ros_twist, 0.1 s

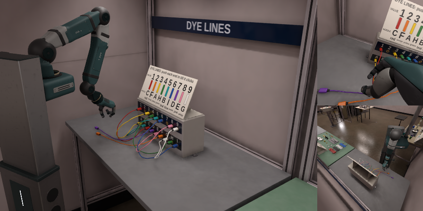R 393 -47 133, 19 31 -93, 75 -66 -7, 14, tips 15 27 124, 15 67 125, 7 44 74. Base. Camera -794 -1073 737, 81 47 -34, 50 -87 -1

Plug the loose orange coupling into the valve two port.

twist: {linear: {x: -0.056, y: 0.081, z: -0.072}, angular: {x: -0.62, y: 0.12, z: 1.07}}
gripper: {position: 0.013}
thumb: {thumb_x: 0.000, thumb_y: 0.000, thumb_z: 0.000}
index: {index_x: 0.000, index_y: 0.000, index_z: 0.000}
middle: {middle_x: 0.000, middle_y: 0.000, middle_z: 0.000}
cmd_vel: {linear: {x: 0.000, y: 0.000}, angular: {z: 0.00}}
